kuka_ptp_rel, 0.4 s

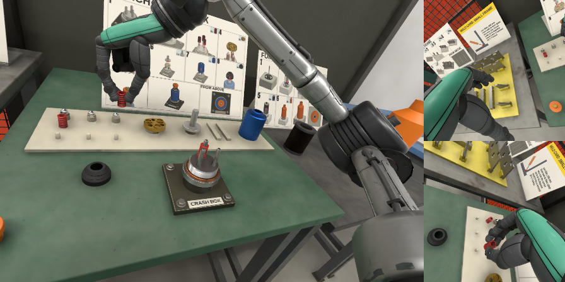R joints 126 59 -74 99 103 -77 -3, 591 -187 116, 0 0 -100, 68 73 0, 7, tips 15 34 124, 24 55 126, 7 57 125, -10 41 60, -22 40 54. L joints 148 33 -64 99 92 -115 66, 469 83 286, 0 0 -100, -100 0 0, 96, tips 15 12 123, 21 -106 124, 4 -106 125, -13 -107 122, -28 -104 102. Torso joints 61. Base. Head -42 14. Camera 254 -63 270, 56 -65 -51, -61 -74 27

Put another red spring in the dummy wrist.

R: PTP_REL {A1 1.67, A2 8.99, A3 4.58, A4 8.41, A5 4.62, A6 -4.78, A7 1.49}
R: GRIP(0.0)
R: SET_index({index_x -0.5, index_y -1.3, index_z 0.0})
L: PTP_REL {A1 0.11, A2 -0.10, A3 0.04, A4 -0.08, A5 0.02, A6 -0.08, A7 0.02}
